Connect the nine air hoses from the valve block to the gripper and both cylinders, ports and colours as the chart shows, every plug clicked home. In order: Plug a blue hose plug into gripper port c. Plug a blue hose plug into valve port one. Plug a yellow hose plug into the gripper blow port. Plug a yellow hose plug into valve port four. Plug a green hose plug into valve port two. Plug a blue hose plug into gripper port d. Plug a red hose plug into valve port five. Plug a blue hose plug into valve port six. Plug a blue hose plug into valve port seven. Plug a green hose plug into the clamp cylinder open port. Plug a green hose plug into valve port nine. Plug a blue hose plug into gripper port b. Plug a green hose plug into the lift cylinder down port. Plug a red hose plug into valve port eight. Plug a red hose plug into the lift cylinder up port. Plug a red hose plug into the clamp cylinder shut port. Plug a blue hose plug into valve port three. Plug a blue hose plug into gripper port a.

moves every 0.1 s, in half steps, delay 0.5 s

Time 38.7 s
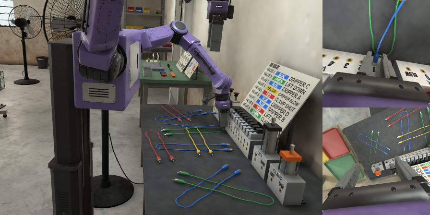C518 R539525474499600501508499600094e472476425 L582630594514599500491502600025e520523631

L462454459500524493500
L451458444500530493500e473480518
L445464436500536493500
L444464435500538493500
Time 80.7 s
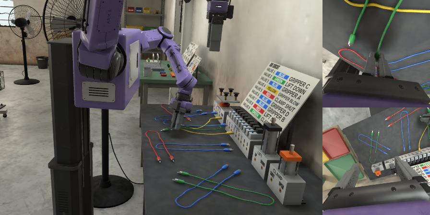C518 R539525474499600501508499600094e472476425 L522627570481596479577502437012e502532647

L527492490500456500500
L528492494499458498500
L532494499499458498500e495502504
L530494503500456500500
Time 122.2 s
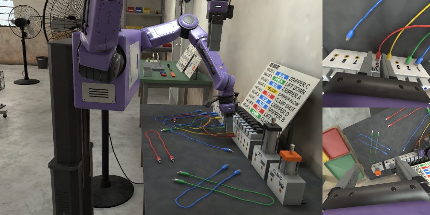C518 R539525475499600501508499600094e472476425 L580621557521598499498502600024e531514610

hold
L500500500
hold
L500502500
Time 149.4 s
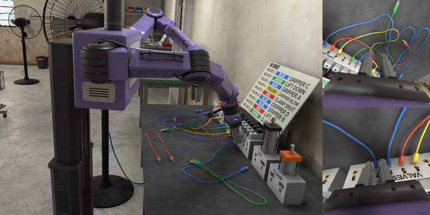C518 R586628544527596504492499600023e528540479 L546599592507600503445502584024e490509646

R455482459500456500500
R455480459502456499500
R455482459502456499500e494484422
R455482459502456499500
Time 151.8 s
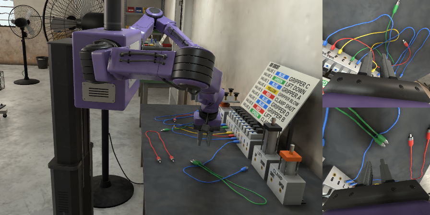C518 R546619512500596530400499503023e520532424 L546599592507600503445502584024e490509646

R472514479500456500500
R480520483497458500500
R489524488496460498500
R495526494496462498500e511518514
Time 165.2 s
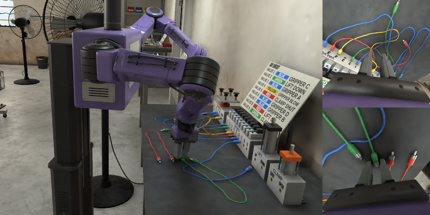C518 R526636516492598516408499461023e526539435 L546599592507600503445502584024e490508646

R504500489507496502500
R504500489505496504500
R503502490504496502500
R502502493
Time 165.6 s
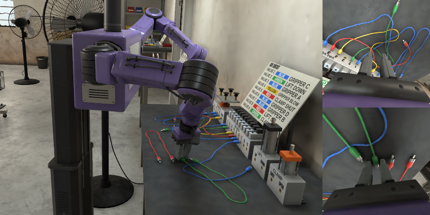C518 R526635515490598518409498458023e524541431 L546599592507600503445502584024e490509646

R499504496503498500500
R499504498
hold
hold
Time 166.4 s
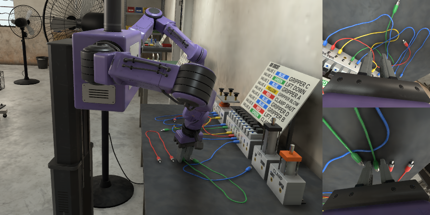C518 R527636512487596523411499455023e521542426 L546599592507600503445502584024e490509646

hold
hold
hold
hold
hold
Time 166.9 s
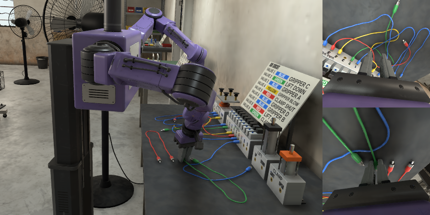C518 R527636512487596524411499455011e521542426 L546599592507600503445502584024e490509646

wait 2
R500490500
R500478500
R502462496500504500500
R504452489500508500500
R508454481500516500500e484472472
R514460472500522500500
R517472462498530501500
R521478457498536501500
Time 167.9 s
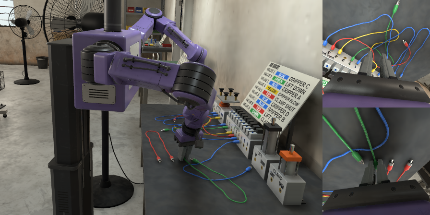C518 R527635512487596524411499455011e521542425 L546599592507600503445502584024e490509646

R521482454500538500500
R521482454500540500500e465488456
R523482453500538500500
R521482452500540500500
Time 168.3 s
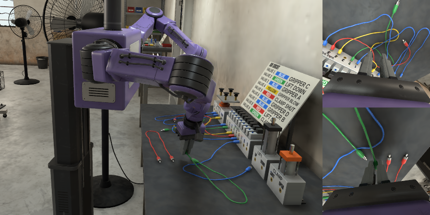C518 R529626508489596525407499464011e519537421 L546599592507600503445501584024e490508646

R523482450500538500500
R521484452500538500500
R524486452498538501500
R525490454498540501500
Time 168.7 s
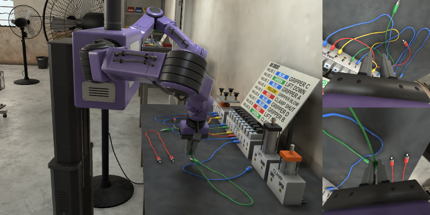C518 R533623500495596526401499486011e513533414 L546599592507600503445502584024e490508646

R528494454500540500500e469500476
R531496457500540500500
R532498456500540500500
R533498458500538500500
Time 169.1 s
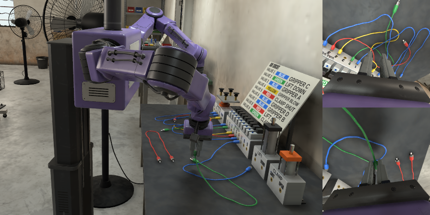C518 R537620492501596527400499509011e507531407 L546599592507600503445502584024e490508646

R533500458499538498500
R533500460499538498500
R535500459499540498500e484504489
R533500458500540500500
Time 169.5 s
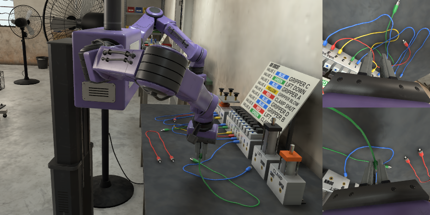C518 R541619484507596526405498532011e501530403 L546599592507600503445502584024e490508646

R532500456500540500500
R532500456500540500500
R533500458500540500500
R533500458498540501500
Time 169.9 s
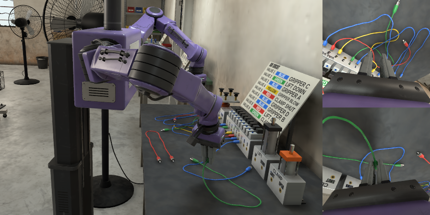C518 R547619477513596523415499553011e498530401 L546599592507600503445502584024e490508646

R532500459500538500500
R533500458500538500500
R537504460500538500500
R544508462500538500500e510504507
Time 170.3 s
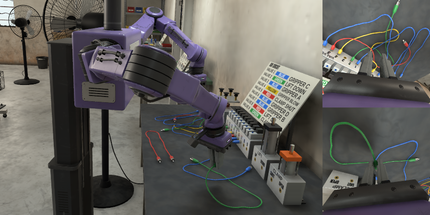C518 R553619469519596520431499572011e495530399 L546599592507600503445502584024e490508646

R554514469499534498500
R562518473499532498500
R568520477499530498500
R569522476500530500500
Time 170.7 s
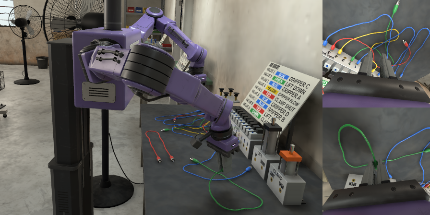C518 R557619463522596516446498584011e494530398 L546599592507600503445502584024e490508646

R570524477500530500500e540512530
R570524477500528500500
R568524481499524498500
R565520487499520498500
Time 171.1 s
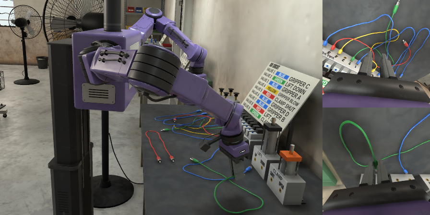C518 R568622457525596510468499595011e498530400 L546599592507600503445502584024e490509646

R552518493
R539512498
R521508502
hold
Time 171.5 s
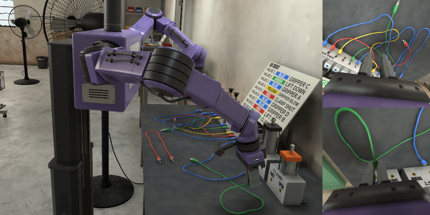C518 R580626452526597505485499599011e505532406 L546599592507600503445502584024e490509646

hold
hold
hold
R503500500
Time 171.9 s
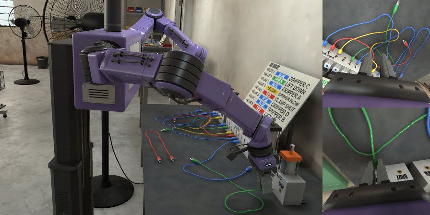C518 R588629451526596503492499600011e511534412 L546599592507600503445502584024e490509646

R506500501
R508502501
R510502500
R510500500
R510498500
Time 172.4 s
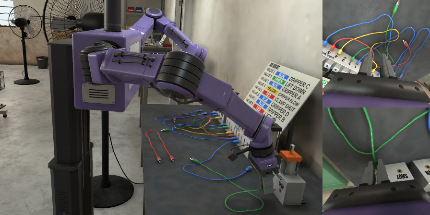C518 R589629451527596503491499600011e512534412 L546599592507600503445502584024e490509646

R508498501
hold
R506500501
R506500501
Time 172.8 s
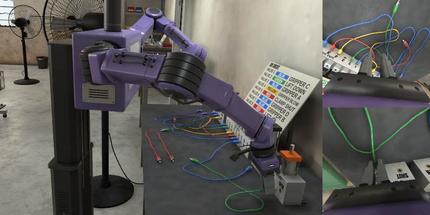C518 R590629452526596503491499600011e513534413 L546599592507600503445502584024e490509646

R506500501
R506498501
hold
R507498502
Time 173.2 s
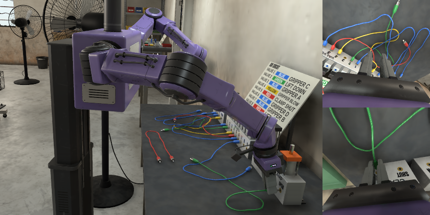C518 R592629452526596503491499600011e513535414 L546599592507600503445502584024e490509646

R507498502502500499500
R507498502
R507498502
R510500503
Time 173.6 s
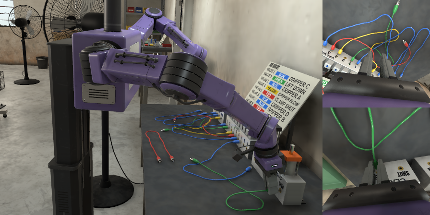C518 R592629452526596503492499600011e514535415 L546599592507600503445502584024e490509646

hold
R510500503
R511500504
R512500503e500508500
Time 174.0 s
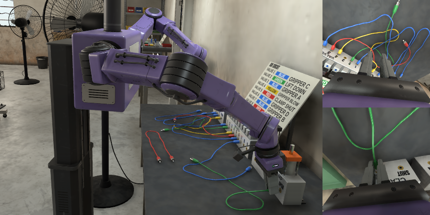C518 R593629452526596503492499600011e514535415 L546599592507600503445502584024e490509646

R512500503
R514500505
R515500504
hold
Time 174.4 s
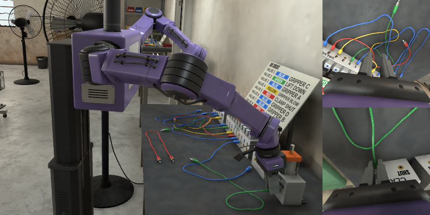C518 R593629452526597503492499600011e515535416 L546599592507600503445502584024e490509646

R512500503
hold
hold
R507500502
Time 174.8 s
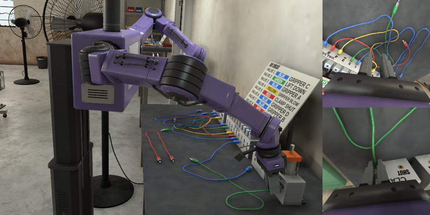C518 R594629452526597503492499600011e515536416 L546599592507600503445502584024e490509646

R502500503
hold
R500500503
R497500502
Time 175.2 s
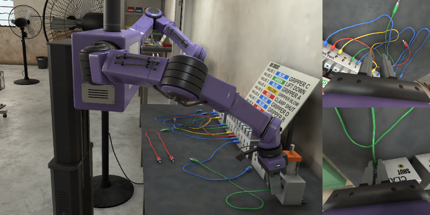C518 R595629452526597503492499600011e515536416 L546599592507600503445502584024e490509646

R494500502
hold
hold
hold
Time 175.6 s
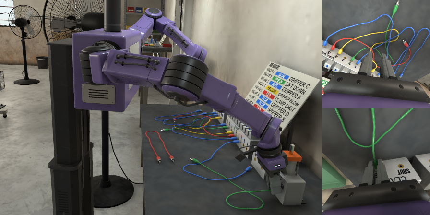C518 R595629452526596503492499600011e515536416 L546599592507600503445502584024e490509646

hold
hold
R497498502501500502515
R497498502501500502512
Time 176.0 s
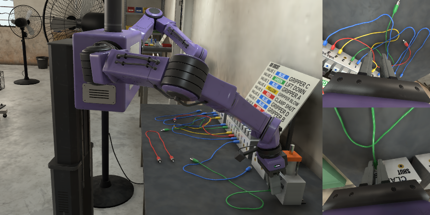C518 R595629452527596503492499600011e515536415 L546599592507600503445501584024e490509646

R498498501
R500498500
R497490500
R491476502500498500500
R476460505500492500500
R462450513500484500500
R447448522500474500500e465474464
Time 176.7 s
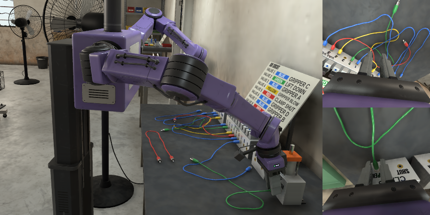C518 R594629452527596504492499600023e514536415 L546599592507600503445502584024e490509646

R437450529500468497500
R430452533500462497500
R428454534502460499500
R428456534500458500500e456490465
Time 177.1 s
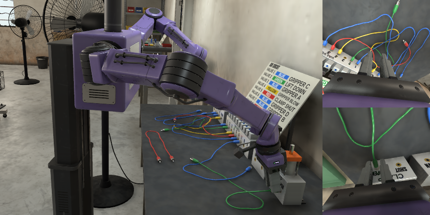C518 R593626452527596504491498600023e513534414 L546599592507600503445501584024e490509646

R432460536500458500500
R442472536498456501500
R452482536498456501500
R462492536497458502500
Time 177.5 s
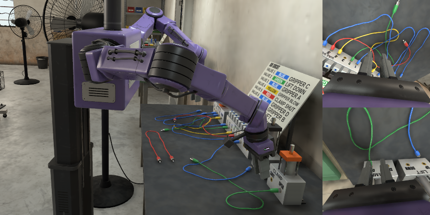C518 R583617457527596509474499596023e506529407 L546599592507600503445501584024e490508646

R469498536497458502500
R472502536497458502500
R474502535497456502500e509508506
R471502534497458502500
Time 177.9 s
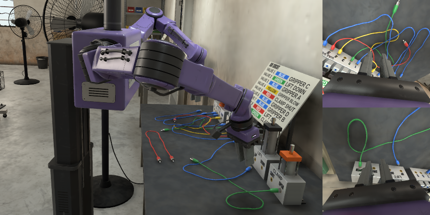C518 R572610463525596515451499587023e499527402 L546599592507600503445502584024e490508646

R472500533495458504500
R472500533497458502500
R472500533495458504500
R472500533497458502500
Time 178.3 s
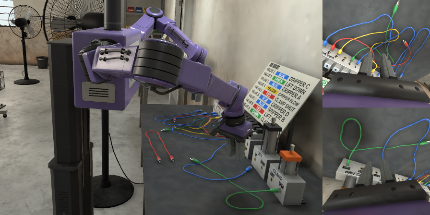C518 R566609469519596519430500572023e500527402 L546599592507600503445502584024e490508646

R472500533497458502500
R472500533497458502500e517506512
R472500533497458502500
R474498532497458502500
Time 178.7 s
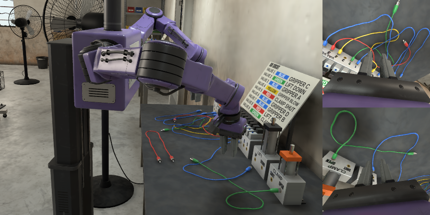C518 R561609475513597520415500552023e502528404 L546599592507600503445502584024e490509646

R477500530497462502500
R481500524497470502500
R486500518497478502500
R490500510498486501500
